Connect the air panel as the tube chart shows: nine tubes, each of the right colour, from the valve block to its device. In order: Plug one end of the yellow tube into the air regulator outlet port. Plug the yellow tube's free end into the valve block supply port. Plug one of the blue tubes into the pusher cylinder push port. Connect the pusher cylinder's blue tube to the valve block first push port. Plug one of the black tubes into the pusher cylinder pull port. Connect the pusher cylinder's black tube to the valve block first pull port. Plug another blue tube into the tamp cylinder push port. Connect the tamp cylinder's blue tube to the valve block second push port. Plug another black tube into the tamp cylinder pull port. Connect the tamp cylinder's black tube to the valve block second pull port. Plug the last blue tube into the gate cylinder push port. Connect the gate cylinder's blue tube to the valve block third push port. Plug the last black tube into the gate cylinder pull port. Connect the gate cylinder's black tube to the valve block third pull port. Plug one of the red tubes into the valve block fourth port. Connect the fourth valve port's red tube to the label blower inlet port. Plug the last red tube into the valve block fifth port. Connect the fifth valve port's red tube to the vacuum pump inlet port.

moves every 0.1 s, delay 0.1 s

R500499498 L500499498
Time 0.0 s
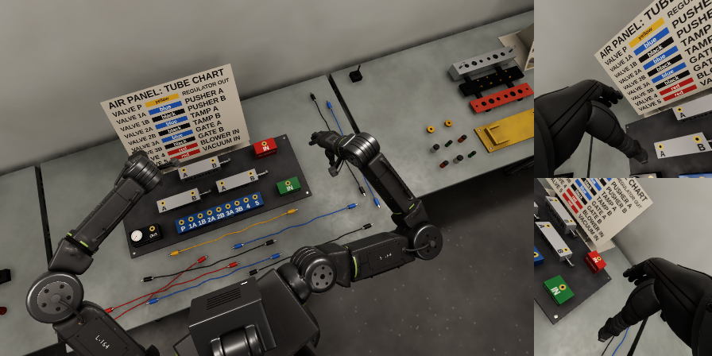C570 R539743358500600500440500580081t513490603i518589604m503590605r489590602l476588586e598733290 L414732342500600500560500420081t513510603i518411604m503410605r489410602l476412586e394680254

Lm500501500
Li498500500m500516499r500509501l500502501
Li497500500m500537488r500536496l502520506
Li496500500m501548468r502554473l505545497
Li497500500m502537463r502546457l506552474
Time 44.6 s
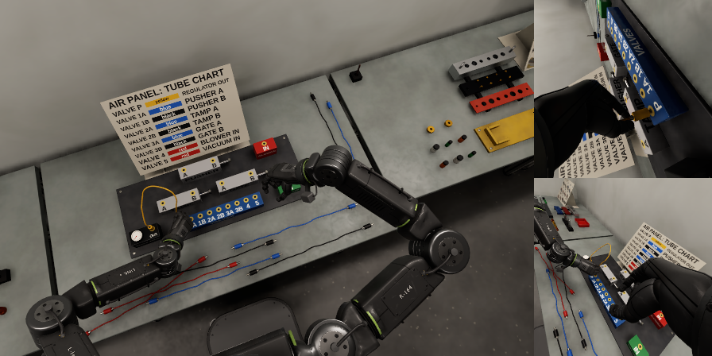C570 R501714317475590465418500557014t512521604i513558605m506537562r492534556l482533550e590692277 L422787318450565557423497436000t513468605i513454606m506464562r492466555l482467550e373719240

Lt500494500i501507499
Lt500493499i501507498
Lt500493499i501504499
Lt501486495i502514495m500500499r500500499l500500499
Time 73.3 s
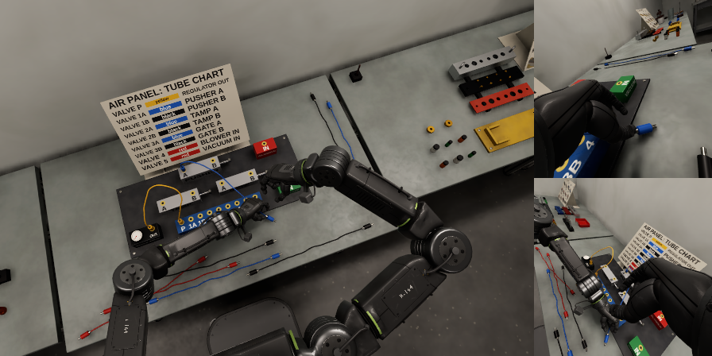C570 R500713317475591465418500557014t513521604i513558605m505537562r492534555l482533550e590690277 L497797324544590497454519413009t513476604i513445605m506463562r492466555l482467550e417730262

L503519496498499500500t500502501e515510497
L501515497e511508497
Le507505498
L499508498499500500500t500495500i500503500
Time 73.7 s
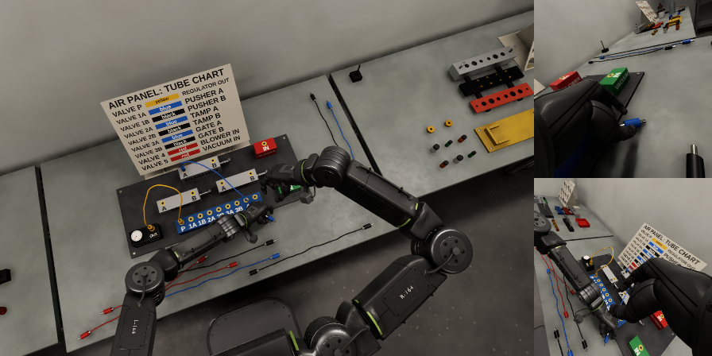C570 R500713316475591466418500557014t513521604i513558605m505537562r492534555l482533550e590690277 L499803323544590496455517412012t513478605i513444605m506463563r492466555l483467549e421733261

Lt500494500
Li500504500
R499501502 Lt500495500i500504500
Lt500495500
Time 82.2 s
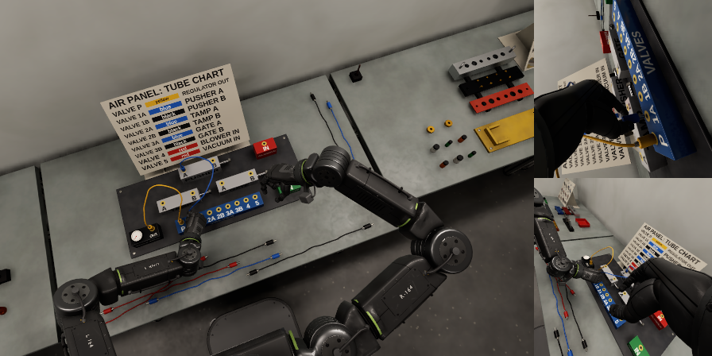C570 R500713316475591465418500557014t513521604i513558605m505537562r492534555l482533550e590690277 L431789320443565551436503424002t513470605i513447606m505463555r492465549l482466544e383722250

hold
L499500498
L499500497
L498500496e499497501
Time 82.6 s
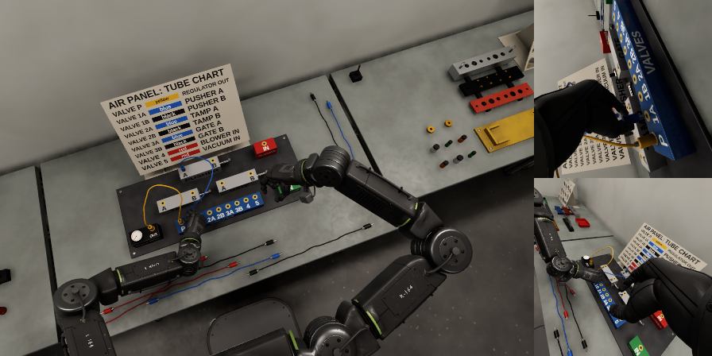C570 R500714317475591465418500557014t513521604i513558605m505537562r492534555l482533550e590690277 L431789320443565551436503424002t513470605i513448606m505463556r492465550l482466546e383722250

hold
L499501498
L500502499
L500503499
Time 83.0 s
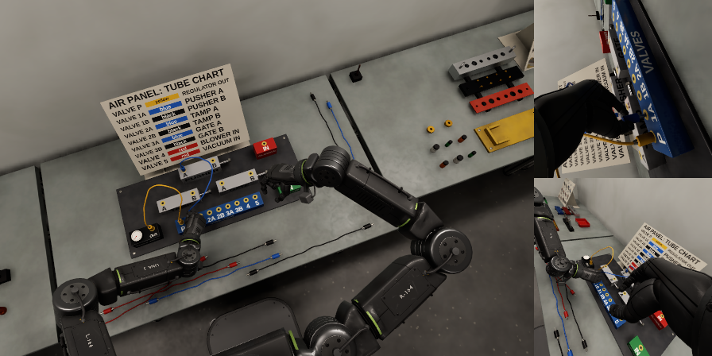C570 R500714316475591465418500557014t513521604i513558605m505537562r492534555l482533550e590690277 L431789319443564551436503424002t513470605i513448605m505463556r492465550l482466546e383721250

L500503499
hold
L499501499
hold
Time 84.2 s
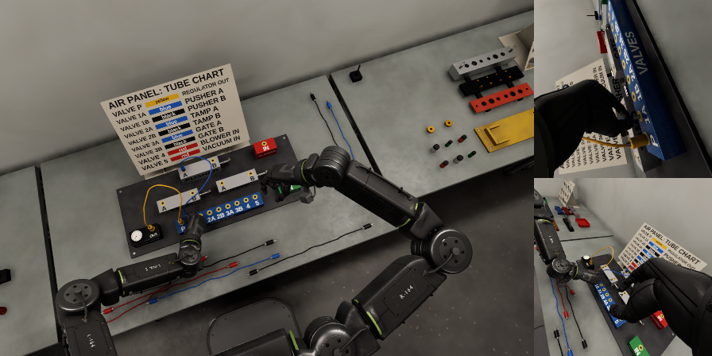C570 R500714317475591465418500557014t513521604i513558605m505537562r492534555l482533550e590690277 L431792319443565551436503424000t513464603i514453604m505463556r492465550l482466546e384723250

Lt500508501i499495501m500500502r500501503l500501502
Lt500512501i499491501m500502504r500502503l500500503
Lt500511501m500501504r500502503l500500503
Lm500501503r500501502l500500502
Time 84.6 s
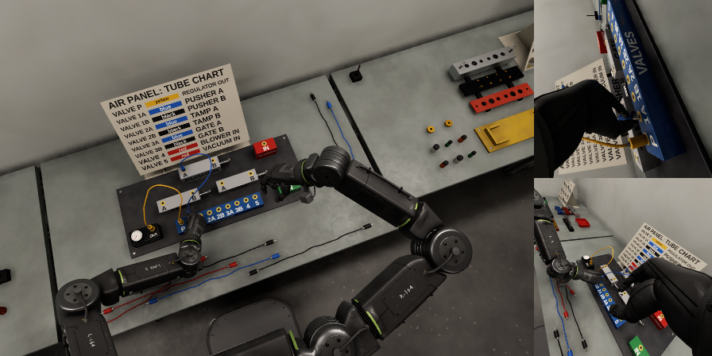C570 R500713316475591465418500557014t513521604i513558605m505537562r492534555l482533550e590690277 L431792319443564551436503424001t513470604i513450605m505463558r492466552l482467547e384723250

Lm500500502
Lr500499501l500500501
L499498500m500499501
L499489502m500499501r500499501
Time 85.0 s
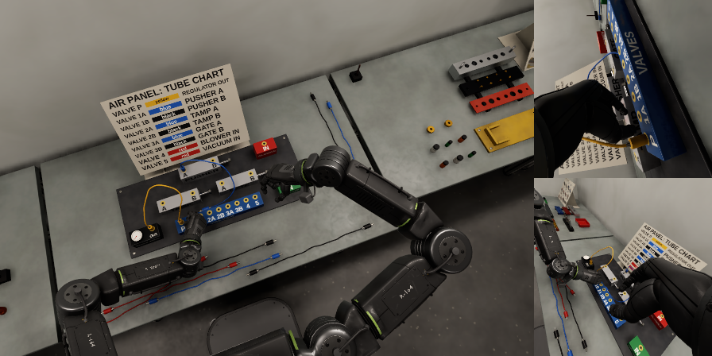C570 R500714317475591465418500557014t513521604i513558605m505537562r492534555l482533550e590690277 L431792319443565551436503424010t513477604i513445605m505464561r492467554l482467549e384723250

L498481503
L499482503
L499489501
hold
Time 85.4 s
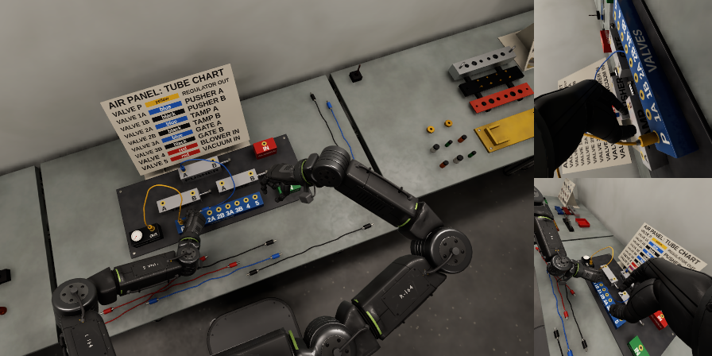C570 R500714317475591465418500557014t513521604i513558605m505537562r492534555l482533550e590690277 L431787320443564551435503424010t513477604i513445605m505463562r492466555l482467549e383720250

hold
hold
L508490494t500503500i500497500
L519480492t500506500i500494500e505492508
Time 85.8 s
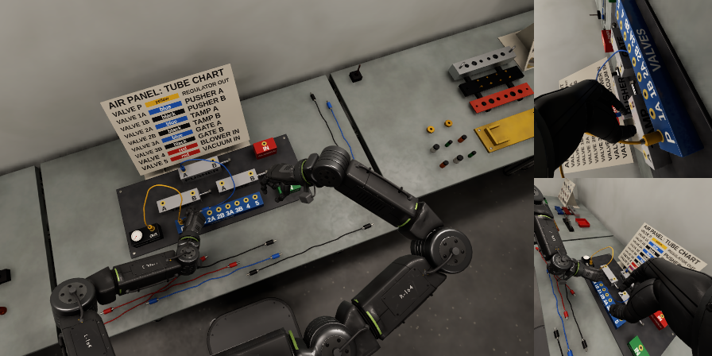C570 R500714317475591465418500557014t513521604i513558605m505537562r492534555l482533550e590690277 L431786320443565550436503424011t513477604i513444605m505463562r492466555l482467549e383720250

L533473501500502499500e514489516
L543473515499504499500e525487524
L548478531498508499500e533487528
L548483541497510499500
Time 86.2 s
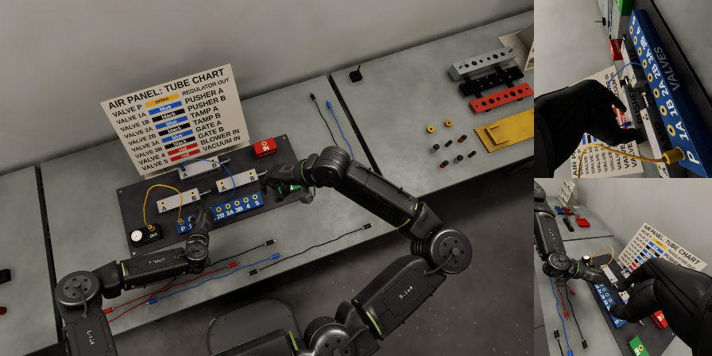C570 R500713316476591465418500557014t513521604i513558605m505537562r492534555l482533550e590690277 L444778324445565552433502426019t513483604i513439605m505463562r492466555l482467549e389716257

L546486547497511498500
L545488549497512498500
L542490550497512498500e546490522
L538493549497511498500
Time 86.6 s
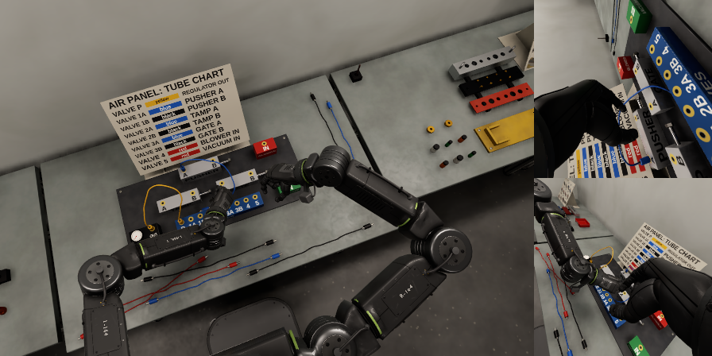C570 R500714317476591465418500557014t513521604i513558605m505537562r492534555l482533550e590690277 L460774340453568556424500435019t513483604i513439605m505463562r492466555l482467549e403713265

L528500547498509498500e544503512
L517508542498508498500e538515505
L504514533e530523500
L495516523e522524497
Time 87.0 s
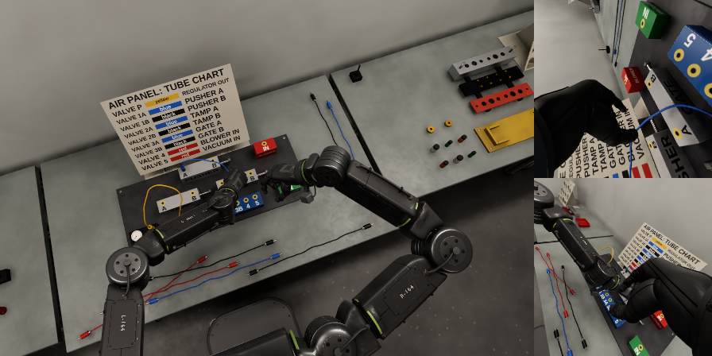C570 R500714317475591465418500557014t513521604i513558605m505537562r492534555l482533550e590690277 L468776355459571557418499442019t513483604i513439605m505463562r492466555l482467549e417715268

L493512512e513518496
hold
hold
hold
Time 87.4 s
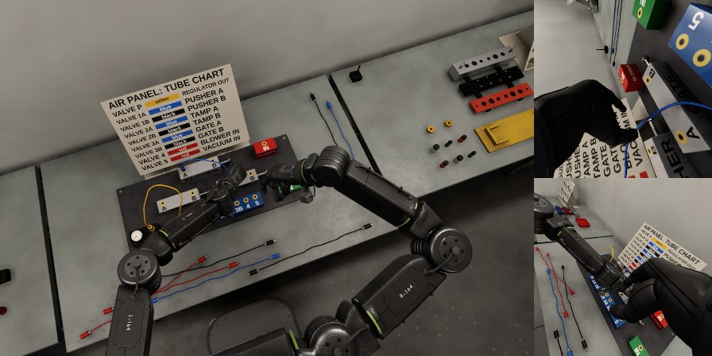C570 R500713317476591465418500557014t513521604i513558605m505537562r492534555l482533550e590690277 L466779359460571558418500443019t513483604i513439605m505463562r492466555l482467549e420719267

hold
L496505503t500498500i500502500l500501501
L493510506t500495499i500504499l501501500e511512497
L491514509t500498500i500501500e516517495
L490515510t500495499i500504499e519518495
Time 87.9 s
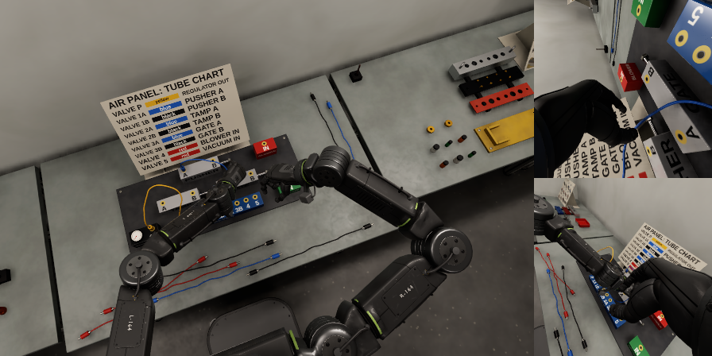C570 R500714317475591465418500557014t513521604i513558605m505537562r492534555l482533550e590690277 L465781360460571558418500443015t513480604i513441605m505463562r492466555l482467550e422722266

L490515510t501490498i501509498m500500498r500500498l500499498e523514496
L490515509t500499500i500501500m499500500r500500501l500500501e526511497
L493510506t499504501i499497501m500500501r500500501l500500501
Lm500500501
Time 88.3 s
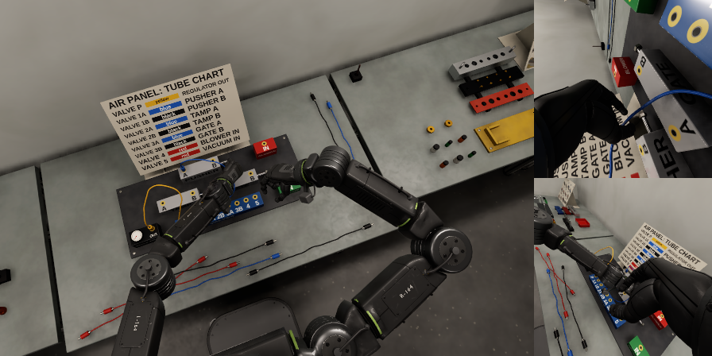C570 R500713317476591465418500557014t513521604i513558605m505537562r492534555l482533550e590690277 L462787364460571558418500443008t513475603i514445604m505463561r492466555l482467549e429726265

hold
Lt500497500i500502500
Lt500493500i500504500
Li500504500
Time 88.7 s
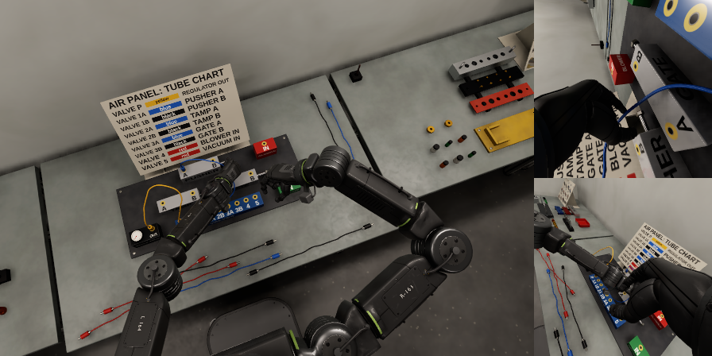C570 R500714317475591465418500557014t513521604i513558605m505537562r492534555l482533550e590690277 L462787365460571558418500443015t512480605i513441605m505463562r492466556l482467550e430726265

Lt500495500i500504500
Lt500496500i500504500
Lt500496500i500504500
Lt500496500i500505500
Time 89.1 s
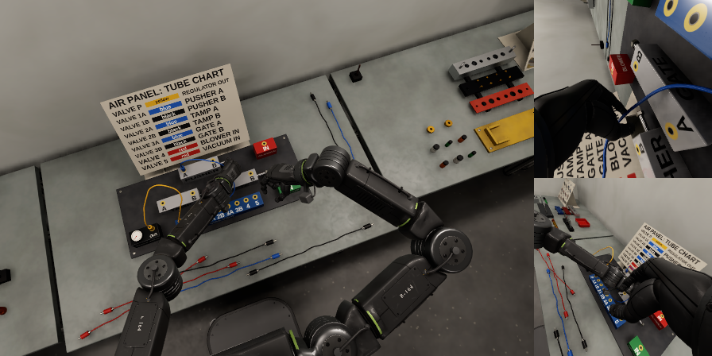C570 R500714317475591465418500557014t513521604i513558605m505537562r492534555l482533550e590690277 L462787365460571558418500443005t512473605i513446605m505463562r492466556l482467550e430726265

Lt500495500i500505500
Lt500495500i500505500
Lt500495500i501505500
Lt500495500i501505500
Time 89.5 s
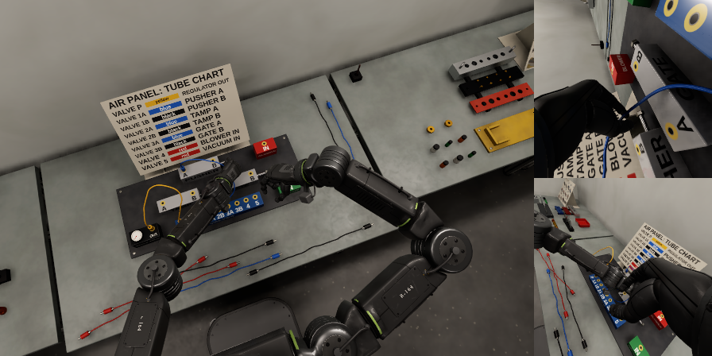C570 R500714317475591465418500557014t513521604i513558605m505537562r492534555l482533550e590690277 L462787365460571558418500443000t513467605i513452606m505463562r492466556l482467550e430726265

Lt500495500i501505500
L499498497t500494500i501505499
L500492494i501506498
L500484490i500504499
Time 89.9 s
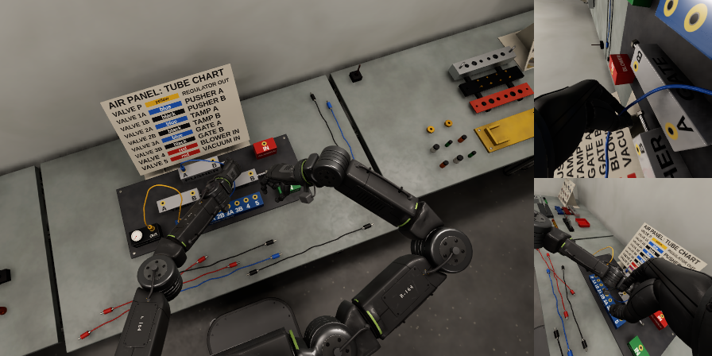C570 R500714317475591465418500557014t513521604i513558605m505537562r492534555l482533550e590690277 L462787365460571558418500443000t512464606i514455606m505463562r492466556l482467550e429726265

L501475487t501489496i501511496m500500499r500500499l500500499
L500471485t502483493i503517493m500500497r500500497l500500498
L500469483t502478491i504522490l501500498
L500469483t503479491m500500497l501500498
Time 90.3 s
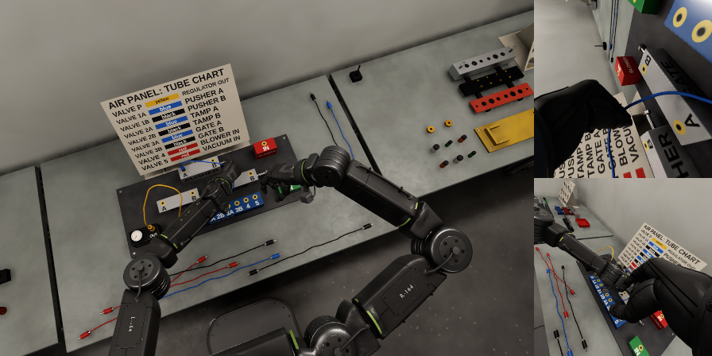C570 R500714317475590465418500557014t513521604i513558605m505537562r492534555l482533550e590690277 L462781362460571558418500443000t512463605i514456606m505463561r492466555l482467549e421725265

L500469483m500500497r500500498l501500498
L500470483r500500498
L500471483m500500497r500500498l500500498
L500473485500500500500r500500498l500500498
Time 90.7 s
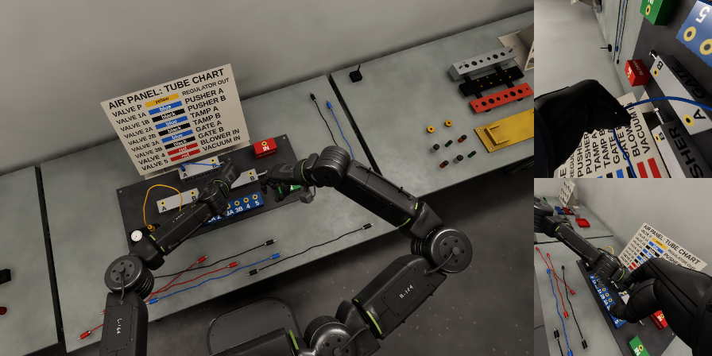C570 R500714317475590465418500557014t513521604i513558605m505537562r492534555l482533550e590690277 L462770356460571558418500443000t509462605i515457605m505463557r492466552l483467547e410721264

L500481489m500500498r500500498
Lm500500498r500500498l500500498
Lm500500498r500500498
Lm500500498l500499499
